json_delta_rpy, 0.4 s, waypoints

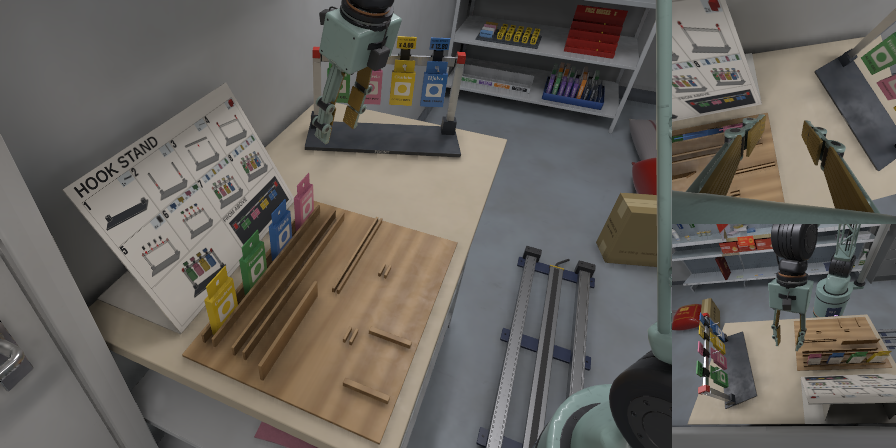R 660 -394 1050, 25 -11 -96, -32 -95 2, 74. Base. Camera 293 427 1529, 31 -70 -64, -91 -42 1

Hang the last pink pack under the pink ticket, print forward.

{"arm": {"position": {"x": -12.0, "y": 120.7, "z": -39.0}, "rotation": {"roll": 1.4, "pitch": 0.0, "yaw": 18.7}}, "base": {"forward": 0.0, "left": 0.1, "turn_left": 0.0}}
